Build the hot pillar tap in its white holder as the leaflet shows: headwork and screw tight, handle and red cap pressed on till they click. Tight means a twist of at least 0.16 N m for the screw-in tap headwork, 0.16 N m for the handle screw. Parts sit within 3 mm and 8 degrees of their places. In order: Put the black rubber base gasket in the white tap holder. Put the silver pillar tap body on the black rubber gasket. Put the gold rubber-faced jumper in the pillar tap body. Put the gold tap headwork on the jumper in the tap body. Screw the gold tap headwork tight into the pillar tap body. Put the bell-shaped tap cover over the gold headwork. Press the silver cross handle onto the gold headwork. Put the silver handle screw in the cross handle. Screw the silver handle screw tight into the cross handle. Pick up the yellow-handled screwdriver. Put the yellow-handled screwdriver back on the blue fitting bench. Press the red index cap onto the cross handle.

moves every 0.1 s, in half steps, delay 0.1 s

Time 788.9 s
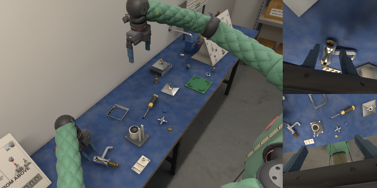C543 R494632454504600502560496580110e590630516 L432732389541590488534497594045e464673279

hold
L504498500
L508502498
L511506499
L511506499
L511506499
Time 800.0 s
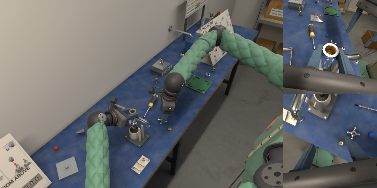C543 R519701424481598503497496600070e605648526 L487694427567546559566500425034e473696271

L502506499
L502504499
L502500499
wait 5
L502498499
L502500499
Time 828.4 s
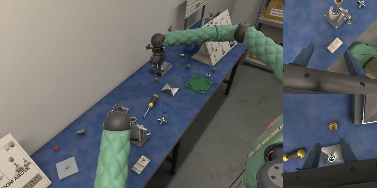C543 R519714535503600502554497584044e647652539 L480681379505591540600498492070e482660231

hold
hold
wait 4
R502496499
hold
hold
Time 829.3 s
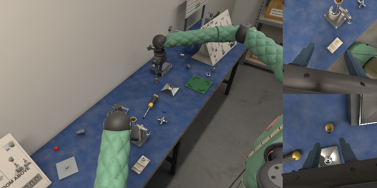C543 R521716536503600502554496584044e648653539 L480681379505591540600498492070e482660231

R502498499
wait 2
R501502502500508500496
R498508505500516500500
R496514506500524500496
R495516509500528500500
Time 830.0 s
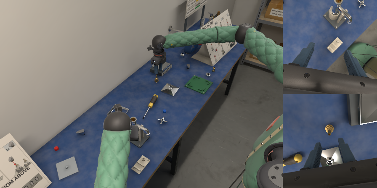C543 R520718537503600502560496580038e648653539 L480681379505591540600498492070e482660231

R494516510500532500500
R493518508500530500500
R497524504500520500500
R502530499
R504534498500502500500e480512496
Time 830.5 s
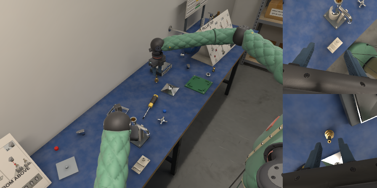C543 R519724539504600501577496564038e645656538 L479681379505591540600498492070e482660231

R504536498
R502528499
R500516500
R503506501
R504502500
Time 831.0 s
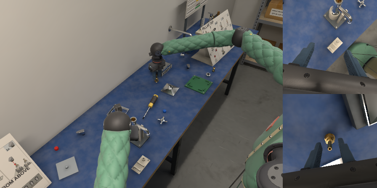C543 R518731539504600501577496564038e644658538 L479681379505591540600498492070e482660231

hold
R502498499
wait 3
R503500501500500500496
R501504502
R500506500
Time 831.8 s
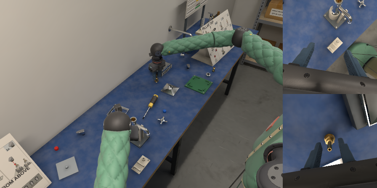C543 R518732539504600501577496564038e644659538 L479681379505591540600498492070e482660231

R500508500
R501508502
R503510501
R503508501500500500497
R503510501
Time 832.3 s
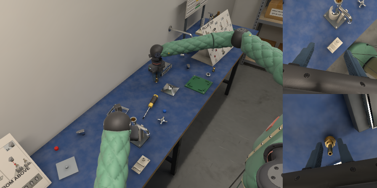C543 R518735539505600501577496564034e644660538 L479681379505591540600498492070e482660231

R502508499
R504506498
hold
hold
R503498501
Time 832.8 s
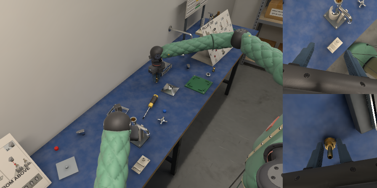C543 R518737539505600501577496564031e644661538 L480681379505591540600498492070e482660231

hold
hold
R502498499501500502493
hold
R503496501500500500493
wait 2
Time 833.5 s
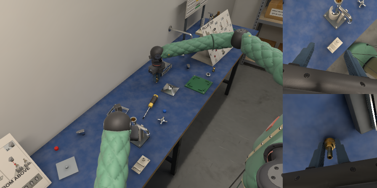C543 R518737539504600501577496564025e644661538 L480681379505591540600498492070e482660231

R502498499
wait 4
R502474499500498500500
R501448497500496500500
R500424496501496502500
R500414491501494502500
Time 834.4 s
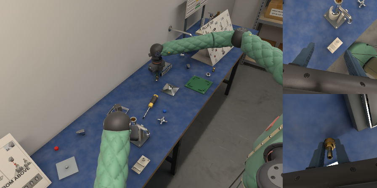C543 R518731539504600502576496565025e644659538 L479681379505591540600498492070e482660231

R494420474500488500500
R486438453500480500500
R481460429500476500500
R479468417500474500500e461490493
R478472410497472499500e455490491
